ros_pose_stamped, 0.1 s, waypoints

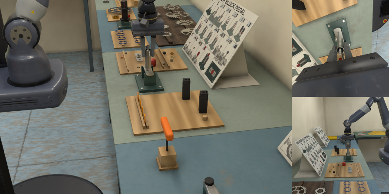R 482 17 974, 0 0 -100, -100 0 0, 22. Base. Camera 295 -1205 1456, 13 87 -47, 99 -15 -2
pose: {position: {x: 0.4823, y: 0.0174, z: 0.9744}, orientation: {x: 0.708, y: -0.706, z: -0.001, w: 0.002}}
gripper: {position: 0.0224}
base: {forward: 0.0000, left: 0.0000, turn_left: 0.000}

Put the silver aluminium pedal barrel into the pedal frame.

pose: {position: {x: 0.4823, y: 0.0174, z: 0.9724}, orientation: {x: 0.709, y: -0.705, z: 0.000, w: -0.001}}
gripper: {position: 0.0185}
base: {forward: 0.0002, left: -0.0002, turn_left: -0.001}
